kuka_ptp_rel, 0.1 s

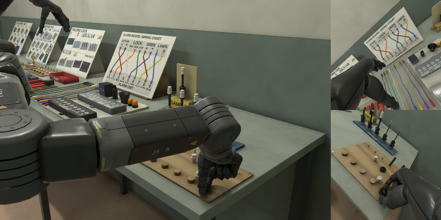R joints 115 108 -106 94 114 -62 -35, 352 -557 823, -5 17 -98, 96 28 0, 12, tips 15 27 125, 15 64 126, 6 43 74, -10 40 66, -21 39 60. L joints 115 71 -57 108 87 -104 35, 438 361 1105, 0 0 -100, -100 0 0, 96, tips 15 12 123, 21 -106 124, 4 -106 125, -13 -107 122, -28 -104 102. Torso joints 179. Base. Camera -113 -926 1197, 64 70 -32, 74 -68 0

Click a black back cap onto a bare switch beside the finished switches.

R: GRIP(0.0)
R: SET_thumb({thumb_x 0.4, thumb_y 3.6, thumb_z -0.7})
R: SET_index({index_x 0.9, index_y -2.8, index_z -0.4})
R: SET_middle({middle_x 0.0, middle_y 0.0, middle_z -1.0})
R: SET_ring({ring_x 0.0, ring_y 0.0, ring_z -1.0})
R: SET_little({little_x 0.0, little_y 0.0, little_z -1.0})
